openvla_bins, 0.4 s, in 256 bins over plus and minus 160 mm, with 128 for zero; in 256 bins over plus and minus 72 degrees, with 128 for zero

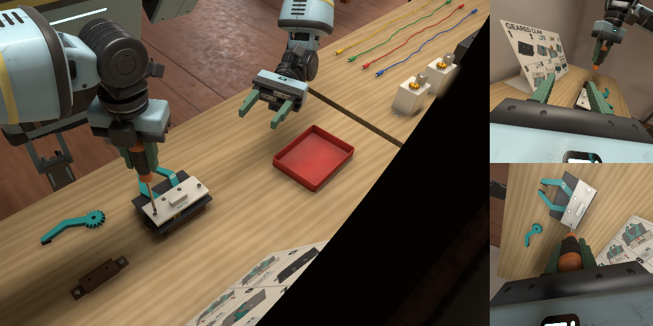R -175 -3 644, -2 68 74, 99 10 -7, 29. L 29 -94 754, -48 64 -60, -88 -36 31, 60. Base. Camera 688, 2 -68 -74

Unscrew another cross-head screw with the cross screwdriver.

127 128 127 127 182 187 0 128 128 128 128 128 128 140 128 128 128
